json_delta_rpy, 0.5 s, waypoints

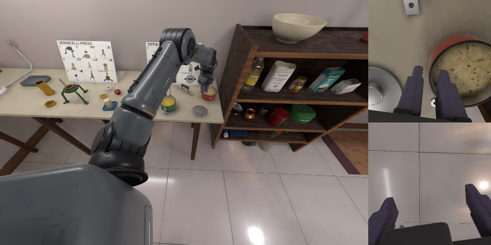R 573 -254 647, 0 0 -100, 0 -100 0, 94. L 433 742 858, 0 0 -100, 93 38 0, 21. Base. Head 80 52. Camera 173 74 1400, 11 61 -79, 98 -17 0

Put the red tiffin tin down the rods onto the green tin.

{"right": {"position": {"x": 0.0, "y": 0.0, "z": -0.3}}, "left": {"position": {"x": 0.7, "y": 1.7, "z": -27.1}, "rotation": {"roll": 0.0, "pitch": 0.0, "yaw": 1.2}}, "head": {"pan": -0.1, "tilt": 0.0}}
